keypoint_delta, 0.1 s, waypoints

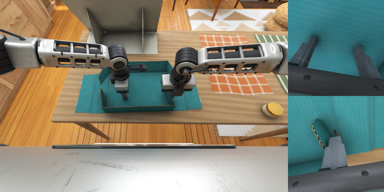R 119 481 249, 0 100 0, 100 0 3, 0. L -85 509 290, 0 100 0, 4 0 -100, 69. Base. Head 0 63. Camera 524, 0 89 45, 100 0 0

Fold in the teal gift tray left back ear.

R519503495502501497502501497 L500508501499499491499503500 B500500500 E501500
